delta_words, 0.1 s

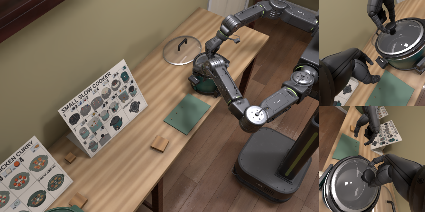R 270 1188 1220, 0 100 1, -91 0 -42, 13, tips -1 21 105, 27 55 105, 5 37 58, -9 35 52, -18 34 46. L 206 1200 1087, 1 100 0, 49 0 -87, 22, tips 13 -15 105, 13 -63 105, 5 -36 62, -8 -34 55, -18 -33 50. Base. Camera 1399, 0 80 60, 100 0 0

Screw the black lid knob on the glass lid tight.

R right 0 close 12t513513498i491488495m500500499r500500500l501500499 L right 0t499500500i500500500m500500500l500500500 B500500500
